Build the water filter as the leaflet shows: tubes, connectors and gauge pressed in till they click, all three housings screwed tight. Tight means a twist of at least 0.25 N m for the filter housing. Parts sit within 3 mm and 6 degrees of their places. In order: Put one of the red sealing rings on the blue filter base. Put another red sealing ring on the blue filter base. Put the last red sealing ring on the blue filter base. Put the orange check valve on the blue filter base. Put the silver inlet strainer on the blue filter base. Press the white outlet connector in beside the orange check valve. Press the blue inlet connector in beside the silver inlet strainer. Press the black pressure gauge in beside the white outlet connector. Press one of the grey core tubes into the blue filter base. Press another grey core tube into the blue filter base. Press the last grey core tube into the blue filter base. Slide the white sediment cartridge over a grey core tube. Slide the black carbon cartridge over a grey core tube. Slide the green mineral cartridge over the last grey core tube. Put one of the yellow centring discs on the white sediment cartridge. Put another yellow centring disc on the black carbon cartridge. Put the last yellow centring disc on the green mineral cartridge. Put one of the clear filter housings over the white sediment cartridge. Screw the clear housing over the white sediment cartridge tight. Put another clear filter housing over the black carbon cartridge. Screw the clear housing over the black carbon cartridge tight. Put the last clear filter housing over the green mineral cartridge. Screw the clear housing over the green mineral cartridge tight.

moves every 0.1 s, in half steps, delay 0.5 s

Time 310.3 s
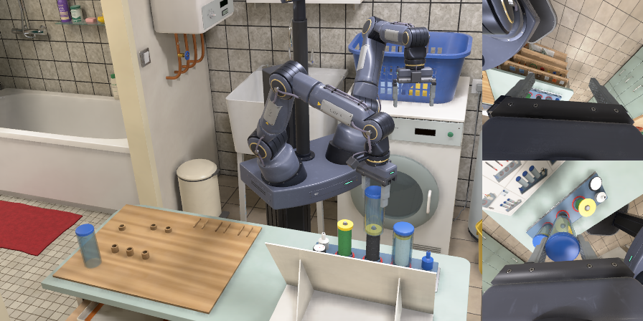C528 R583722594500600500439500579057e527643645 L638697704498598480599500489110e622652791

R498520503498464499500
R497520501498464499500
R497518501500462500500
R497516501500462500500
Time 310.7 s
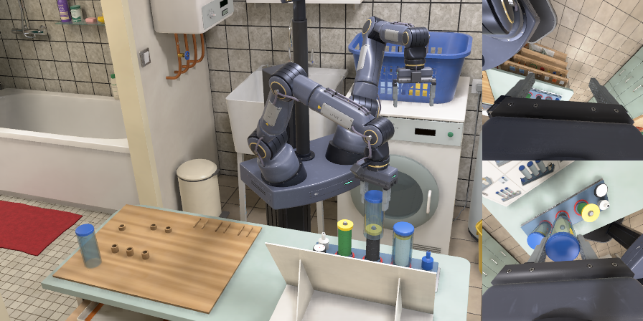C528 R583725594500600500425500567057e527644644 L638697704498598480599500489110e622652791

R499518502501462498500
R499518502500464500500
R498518503500464500500
R498518503500464500500
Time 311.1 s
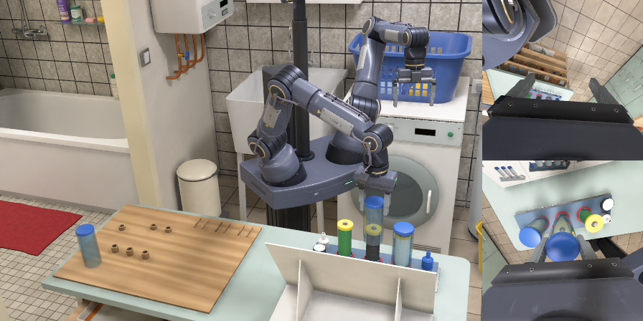C528 R583730594500600500410500543057e526646641 L638697704498598480599500489110e622652791

R497518501500464500500
R497518501500462500500
R497518501498464499500
R497516501498468499500
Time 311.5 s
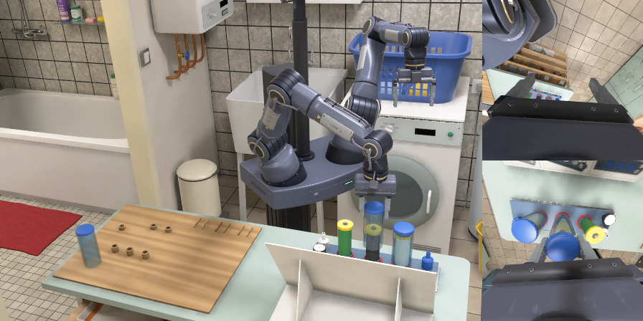C528 R583735594500600500401500515057e525647639 L638697704498598480599500489110e622652791

R498512503501472498500
R499514502500482500500
R499518502500492500500
R499520502
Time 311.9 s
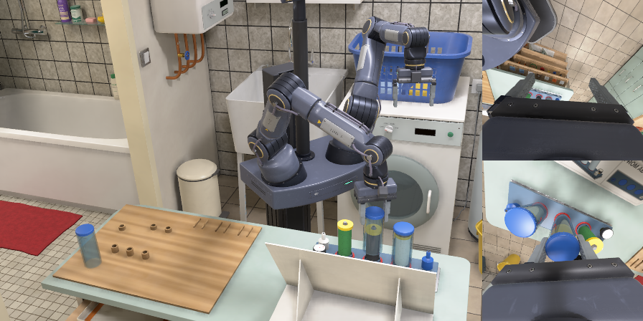C528 R583740594500600500402500483057e524650636 L638697704498598480599500489110e622652791

R497518501
R497510501
hold
hold
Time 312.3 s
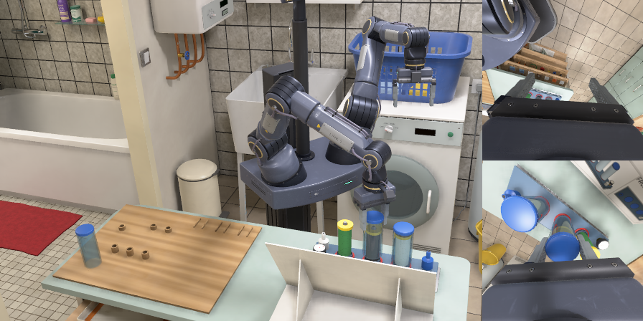C528 R582743594500600500406500466057e524651634 L638697704498598480599500489110e622652791

hold
R497502501500542500500e515494510
R497502501500586500500
R497502501500602500500
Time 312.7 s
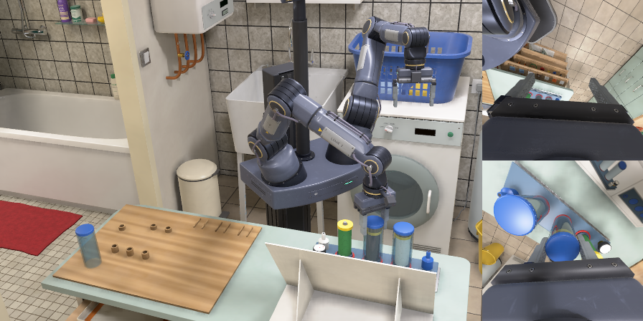C528 R583747594500600500406500465057e525652633 L638697704498598480599500489110e622652791

R496502502500602500500
R496502502500604500500
R496502502500604500500
R496502502500604500500
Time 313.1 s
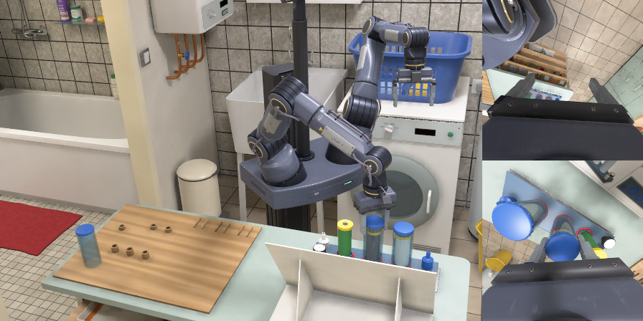C528 R583747594500600500400500496057e527651635 L638697704498598480599500489110e622652791

R496502502500602500500
R496502502500604500500e530494523
R496502502500604500500
R496502502500604500500
